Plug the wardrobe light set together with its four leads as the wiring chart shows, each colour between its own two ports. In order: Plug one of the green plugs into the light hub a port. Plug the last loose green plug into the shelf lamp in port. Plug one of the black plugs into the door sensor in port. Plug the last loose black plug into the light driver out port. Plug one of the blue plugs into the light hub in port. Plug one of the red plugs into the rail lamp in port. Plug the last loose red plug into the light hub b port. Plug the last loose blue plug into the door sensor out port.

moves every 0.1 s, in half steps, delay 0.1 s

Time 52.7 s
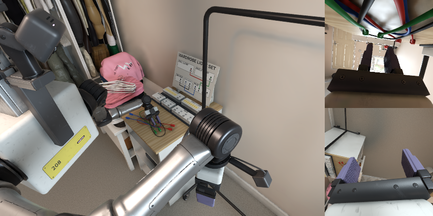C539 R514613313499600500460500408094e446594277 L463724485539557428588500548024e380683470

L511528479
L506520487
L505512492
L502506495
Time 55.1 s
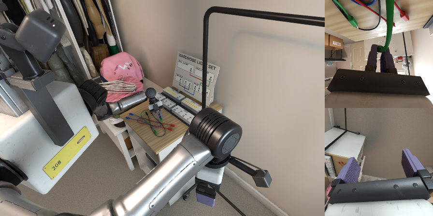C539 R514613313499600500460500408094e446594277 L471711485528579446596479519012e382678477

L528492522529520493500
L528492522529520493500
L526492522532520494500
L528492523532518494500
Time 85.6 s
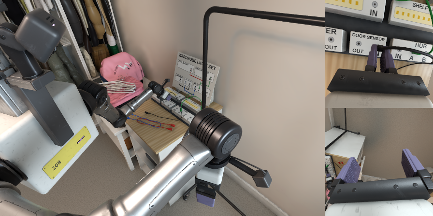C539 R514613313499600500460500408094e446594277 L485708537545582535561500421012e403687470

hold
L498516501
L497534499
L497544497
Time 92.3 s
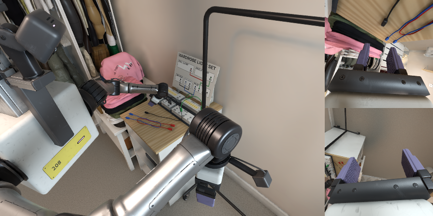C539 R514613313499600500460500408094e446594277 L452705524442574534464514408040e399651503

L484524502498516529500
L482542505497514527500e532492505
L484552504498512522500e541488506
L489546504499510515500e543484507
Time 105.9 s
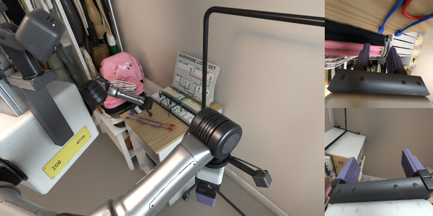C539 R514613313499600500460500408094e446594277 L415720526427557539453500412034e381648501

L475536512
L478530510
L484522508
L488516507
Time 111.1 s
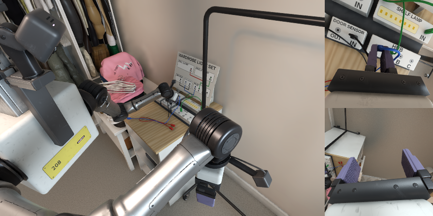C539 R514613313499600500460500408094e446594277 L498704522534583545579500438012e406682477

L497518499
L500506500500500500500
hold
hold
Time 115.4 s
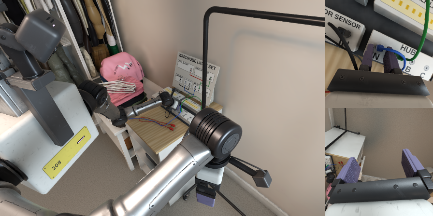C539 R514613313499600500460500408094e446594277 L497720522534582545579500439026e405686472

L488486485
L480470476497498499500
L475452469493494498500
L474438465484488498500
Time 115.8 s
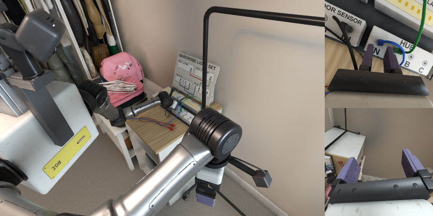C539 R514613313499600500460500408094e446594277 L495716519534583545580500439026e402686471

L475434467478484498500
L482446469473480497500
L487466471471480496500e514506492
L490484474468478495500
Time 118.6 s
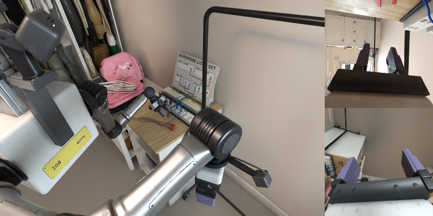C539 R514613313499600500460500408094e446594277 L482703484558566452569490571040e396695453

L499570496482486498500
L498558501487490499500
L498538501494494500500
L501518502
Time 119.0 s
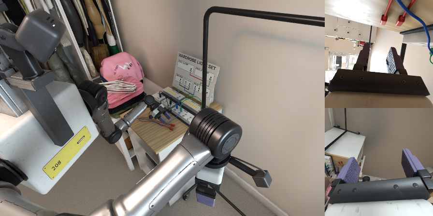C539 R514613313499600500460500408094e446594277 L481716482564558449562499578040e396697446

L500506500500500500500
hold
hold
L502514499500498500481
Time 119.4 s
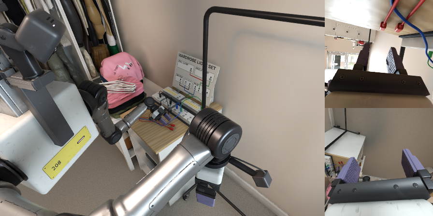C539 R514613313499600500460500408094e446594277 L481718483565557449562500579040e396697446

L506530498
L509542495
L510546492
L512538491
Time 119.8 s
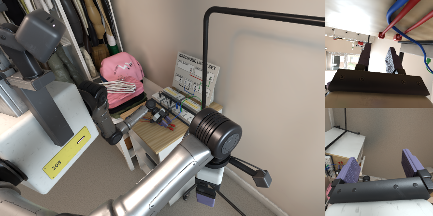C539 R514613313499600500460500408094e446594277 L483725482565557450561500579031e397697445

L514526491
L512516493
L509510495
L503506497
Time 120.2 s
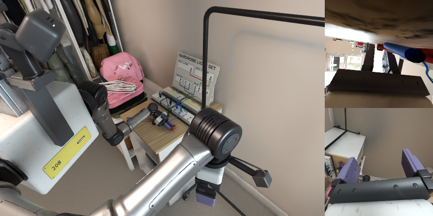C539 R514613313499600500460500408094e446594277 L485730480565557450561500579021e399698443

hold
L500502500500498500479
hold
L500502500500500500500
hold
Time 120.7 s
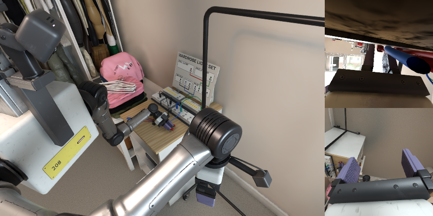C539 R514613313499600500460500408094e446594277 L485730480566557450560500580021e400698443

hold
hold
hold
hold
L500486500503502501500
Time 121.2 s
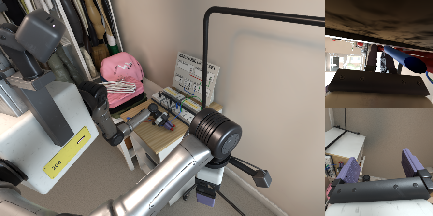C539 R514613313499600500460500408094e446594277 L485730480565557450561500580012e400698443

L500468500508504503500
L500442500513506506500
L499424503515508507500e494494519
L502422510518510508500
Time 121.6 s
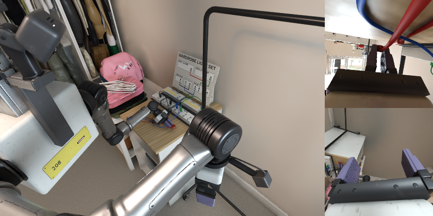C539 R514613313499600500460500408094e446594277 L485724480563561452563498578012e398698445

L505430519523512510500
L510446532526516512500
L513462544528516513500
L516470552531516514500
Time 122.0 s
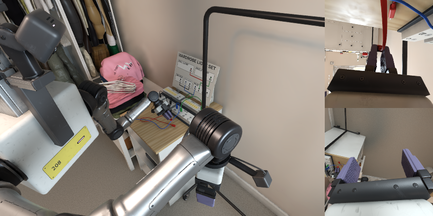C539 R514613313499600500460500408094e446594277 L486709484553573458570490571012e399695454

L514476554531516514500
L514478554531516514500
L513478555531516514500
L513476555531516514500
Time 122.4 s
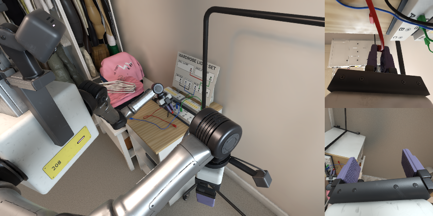C539 R514613313499600500460500408094e446594277 L489703495541587471579483559012e403688469

L513474557531516514500
L514474559533516513500
L515476561533516513500
L513478561531518514500
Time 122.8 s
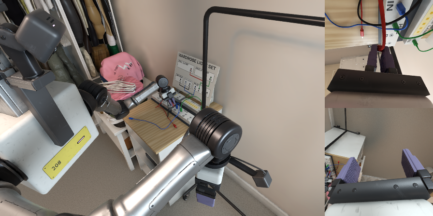C539 R514613313499600500460500408094e446594277 L492698508529595488587479544012e408679482

L513482561531516514500
L515490567531516514500
L514496572533516513500
L517500577533516513500
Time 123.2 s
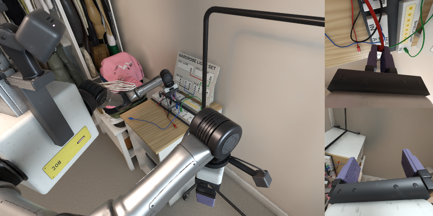C539 R514613313499600500460500408094e446594277 L495694522518598507594481528012e412669491

L519504578533516513500
L522504579531516514500e529454530
L522506579531516514500e530454527
L522508579533516513500
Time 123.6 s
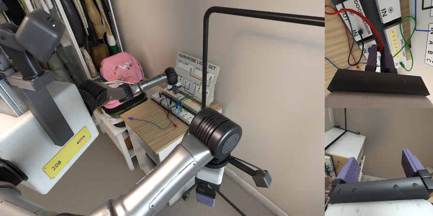C539 R514613313499600500460500408094e446594277 L499695538510595529598486512012e418659498

L521514571530516512500
L518526559525514510500
L515540546523512509500
L513554527517510506500
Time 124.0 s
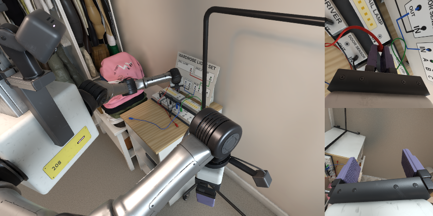C539 R514613313499600500460500408094e446594277 L504698554505588548600495498012e425653501

L511560513512506504500
L508550505507504502500
L505534502504502500500
L503518501
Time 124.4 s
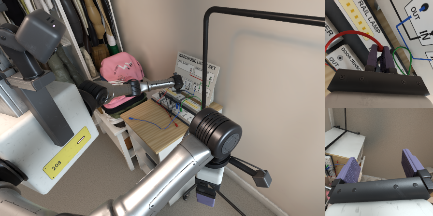C539 R514613313499600500460500408094e446594277 L506709558504582556600500493012e431655498

hold
hold
hold
L501514497
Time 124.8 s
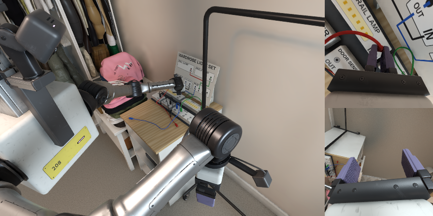C539 R514613313499600500460500408094e446594277 L506712559505582557600500493012e432656497

L502526495
L500526496
L499518498
L499510503
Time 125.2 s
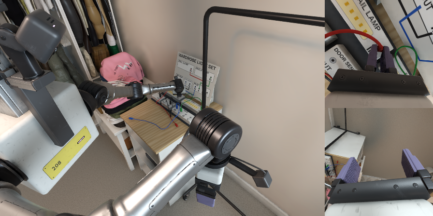C539 R514613313499600500460500408094e446594277 L506716558505582557600500493012e434657496

L501506504
L500506504
L501504504
L501504502
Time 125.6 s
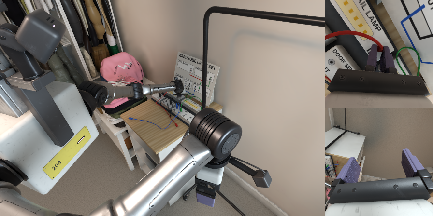C539 R514613313499600500460500408094e446594277 L506717559504582557600500493012e435658495

hold
L502504499500502500500
hold
hold
hold
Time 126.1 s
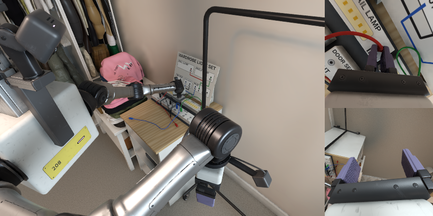C539 R514613313499600500460500408094e446594277 L506718559504582557600500492012e435658495

L501508502
L500516500
L500518500
L501520502
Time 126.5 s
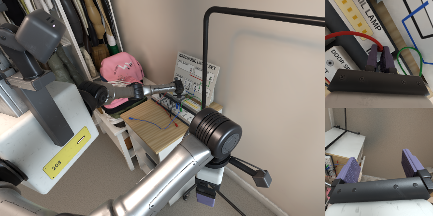C539 R514613313499600500460500408094e446594277 L506719559504582557600500492012e435658495

hold
L500510500
L500504500
L500498500
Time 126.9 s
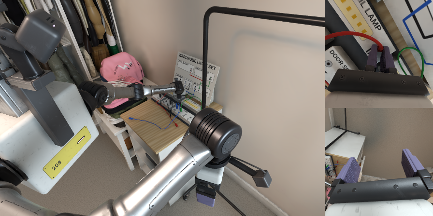C539 R514613313499600500460500408094e446594277 L507720559504582557600500492012e436658494

L500496500
hold
hold
L500496500500500500514
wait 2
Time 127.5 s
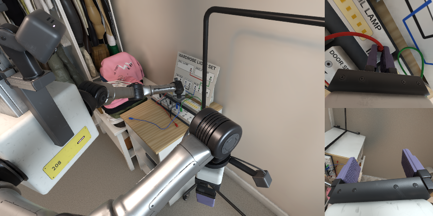C539 R514613313499600500460500408094e446594277 L506720559505582556600500492012e436658494

hold
hold
hold
hold
hold
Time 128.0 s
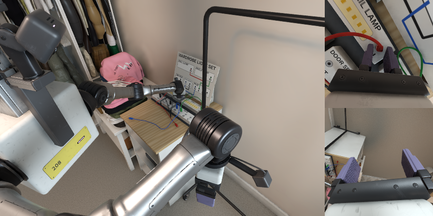C539 R514613313499600500460500408094e446594277 L506719559505582557600500492026e435658494

L500492494
L499478487
L499456481498498501500e475482518
L499438475496498500500
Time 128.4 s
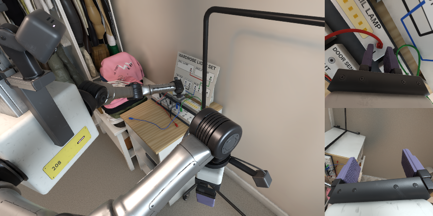C539 R514613313499600500460500408094e446594277 L506716557505582556600500492026e434658495

L501420474490498497500
L500414472486496497500
L501424463480494497500
L498442449475494497500
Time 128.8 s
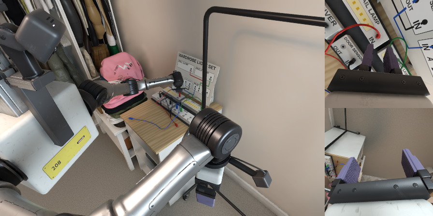C539 R514613313499600500460500408094e446594277 L506699551505586550600497495026e427653500

L495464431471494496500
L492482417466492496514e486518492
L492488413464490495500e489524489
L493490415461490493500e490528485
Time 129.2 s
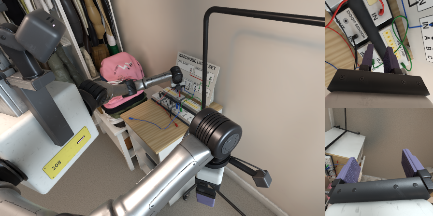C539 R514613313499600500460500408094e446594277 L505692536506595530600493501027e424655500

L490498424461490493500
L488506436462490495500
L488512447462490495500
L487514454463490493500
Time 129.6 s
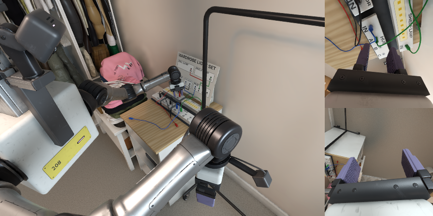C539 R514613313499600500460500408094e446594277 L503692521509600504599490511040e422661496

L485514456463490493500e487528482
L484514459463492493500e480514493
L485512461464492495500e477510496
L485512461464490495500e475508497
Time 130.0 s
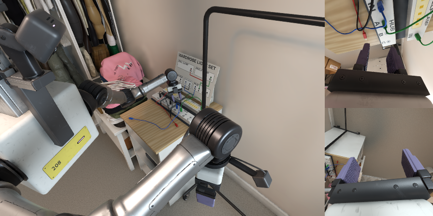C539 R514613313499600500460500408094e446594277 L500695511515596477597489520040e419667493

L484512459464490495500e477516490
L482512460463490493500e476516488
L485512461463492493500e474516488
L486512463464492495500e478520483
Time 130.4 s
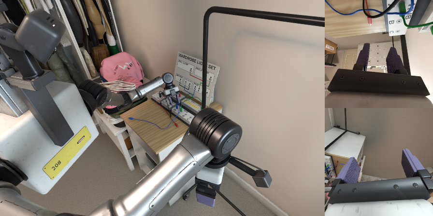C539 R514613313499600500460500408094e446594277 L496697502522586454595492530040e413670491

L486514463464490495500
L488520462466490494500
L490534469470492494500
L492550479474494495500
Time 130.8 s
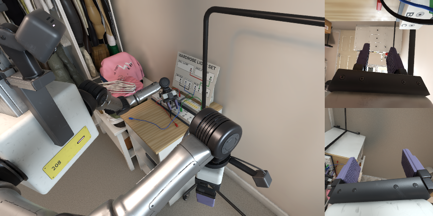C539 R514613313499600500460500408094e446594277 L493701494529570435592496538040e409676485

L496564489479496495500
L498570494484496498500
L502558499489496498500
L501538502493498498500
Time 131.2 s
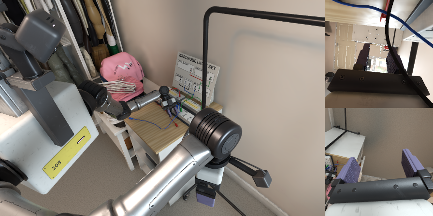C539 R514613313499600500460500408094e446594277 L493715492534559427591500541040e410681479

L501518502
hold
hold
hold
L503512492500494500484
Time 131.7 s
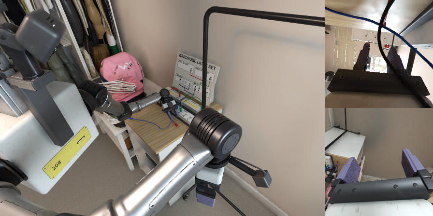C539 R514613313499600500460500408094e446594277 L493718492534557425591500542040e412681478

L507526485500488500500
L510538477500486500500
L510540477500486500500
L508536486
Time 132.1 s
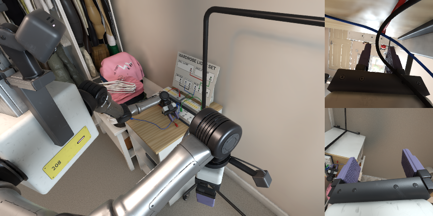C539 R514613313499600500460500408094e446594277 L494723490539557428588500548030e411684474

L503530497500496500500
L501522504
L501514502
L500508500
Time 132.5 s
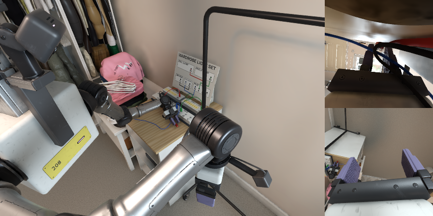C539 R514613313499600500460500408094e446594277 L495729488542557430586500552024e412686472

hold
hold
L500500500500500500476
hold
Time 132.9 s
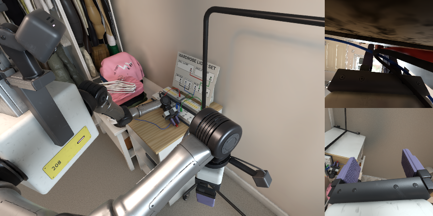C539 R514613313499600500460500408094e446594277 L495730488542557430586500552024e413686472

hold
hold
hold
hold
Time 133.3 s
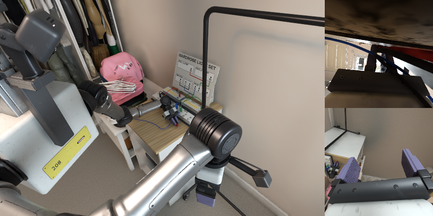C539 R514613313499600500460500408094e446594277 L495730488542557430586500552012e413686472

hold
hold
L498486501504502500500
L498468501508506499500
L498446501514510497500
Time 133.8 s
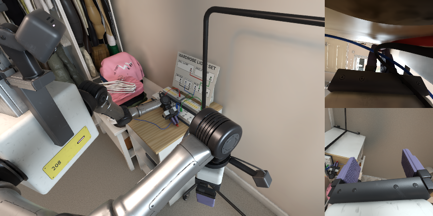C539 R514613313499600500460500408094e446594277 L495728488542559431586499551012e412686472

L499430503520514497500
L501430502524518495500
L503442503526520494500
L507466506528520494500
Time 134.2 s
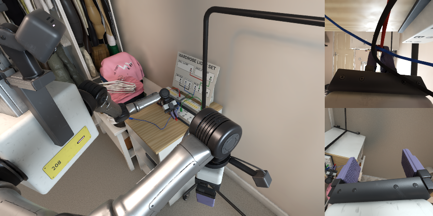C539 R514613313499600500460500408094e446594277 L495715489536568436591489540012e408683476

L507482508529520493500
L510490509530522495500
L511492511530522495500
L511490511532520494500
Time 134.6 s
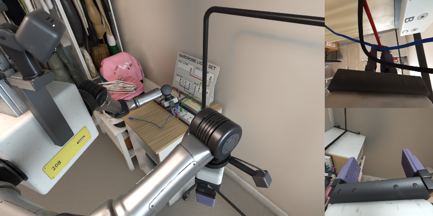C539 R514613313499600500460500408094e446594277 L497710490530580448595478521012e408679482

L510490509532520494500
L510492509529520493500
L512490510529522493500
L511490513532522494500
